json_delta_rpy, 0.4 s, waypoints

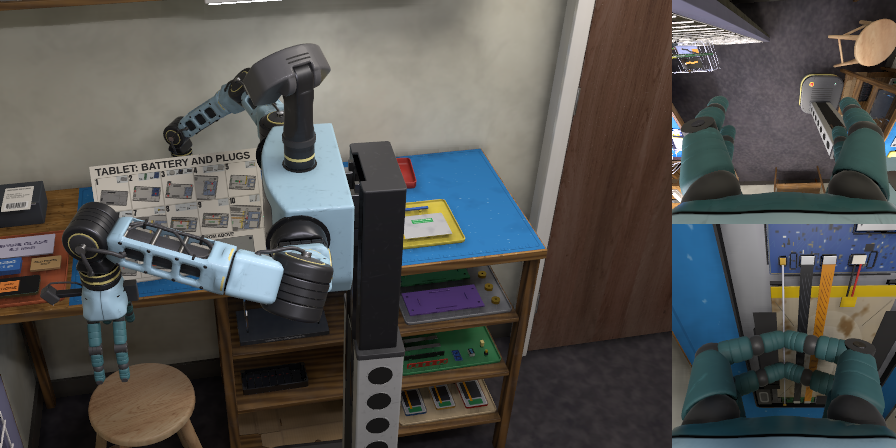R 325 -648 852, 0 0 -100, -5 100 0, 0, tips 19 -5 108, 19 5 108, -19 5 108, -19 -4 108. L 388 408 1288, 0 0 -100, 0 -100 0, 112, tips 19 66 131, 19 -66 131, -19 -66 131, -19 66 131. Base. Camera 177 1414 2227, -11 -80 -59, -99 13 1

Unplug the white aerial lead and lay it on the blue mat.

{"right": {"position": {"x": -0.3, "y": 0.1, "z": 4.3}, "rotation": {"roll": 0.1, "pitch": -0.3, "yaw": 0.4}, "thumb": {"thumb_x": 0.0, "thumb_y": 13.6, "thumb_z": -12.5}, "index": {"index_x": 0.0, "index_y": -19.4, "index_z": -21.2}, "middle": {"middle_x": 0.0, "middle_y": -19.5, "middle_z": -21.2}, "ring": {"ring_x": 0.0, "ring_y": 20.3, "ring_z": -22.4}}, "left": {"position": {"x": 0.3, "y": 1.0, "z": -0.4}, "rotation": {"roll": -0.1, "pitch": -0.1, "yaw": 0.0}}, "base": {"forward": 0.1, "left": 0.0, "turn_left": 0.0}}
